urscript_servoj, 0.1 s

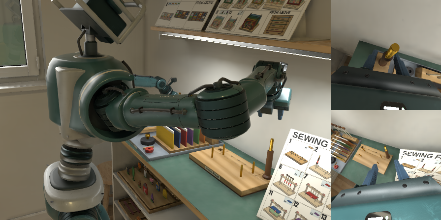R joints 122 68 -113 110 104 -48 -1, 520 -237 326, 54 46 -71, 65 -76 1, 47. L joints 55 64 -60 58 75 -37 5, 612 594 105, 68 15 -72, 21 -98 -1, 47. Torso joints 452. Base. Camera -128 -950 615, 37 88 -30, 92 -38 2
servoj([2.1366, 1.1872, -1.9659, 1.9203, 1.8155, -0.8437, -0.0199]) # right
rq_move(147) # right
servoj([0.9644, 1.1110, -1.0498, 1.0112, 1.3004, -0.6415, 0.0921]) # left
rq_move(146) # left
set_torso([0.452])
set_base([0.000, 0.000, 0.0000])

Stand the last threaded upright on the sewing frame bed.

servoj([0.9644, 1.1116, -1.0497, 1.0122, 1.3001, -0.6417, 0.0927]) # left
rq_move(239) # left
set_base([0.000, 0.000, 0.0001])
